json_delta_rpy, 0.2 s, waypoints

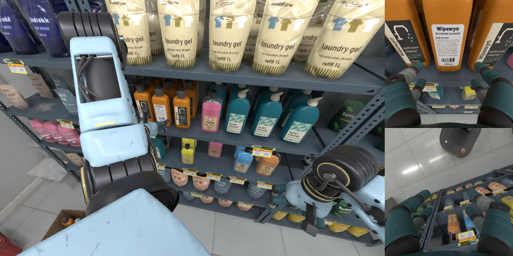R 403 41 1160, 1 -1 -100, -41 91 -1, 64, tips 19 -40 131, 19 40 131, -19 40 131, -19 -40 131. L 256 623 1141, 64 64 -42, 70 -71 -1, 89, tips 19 53 131, 19 -52 131, -19 -52 131, -19 52 131. Camera 99 72 1607, 41 61 -68, 83 -56 0

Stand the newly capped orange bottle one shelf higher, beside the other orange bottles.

{"right": {"position": {"x": 0.1, "y": 0.3, "z": 0.1}, "thumb": {"thumb_x": 0.0, "thumb_y": 0.2, "thumb_z": 0.0}, "index": {"index_x": 0.0, "index_y": -0.1, "index_z": 0.1}, "middle": {"middle_x": 0.0, "middle_y": -0.2, "middle_z": -0.3}, "ring": {"ring_x": 0.0, "ring_y": 0.1, "ring_z": 0.1}}, "left": {"position": {"x": -32.7, "y": -31.5, "z": 6.1}, "rotation": {"roll": 0.0, "pitch": -0.1, "yaw": 0.1}, "thumb": {"thumb_x": 0.0, "thumb_y": -0.2, "thumb_z": 0.0}, "index": {"index_x": 0.0, "index_y": 0.2, "index_z": 0.0}, "middle": {"middle_x": 0.0, "middle_y": 0.3, "middle_z": 0.0}, "ring": {"ring_x": 0.0, "ring_y": -0.1, "ring_z": 0.0}}}
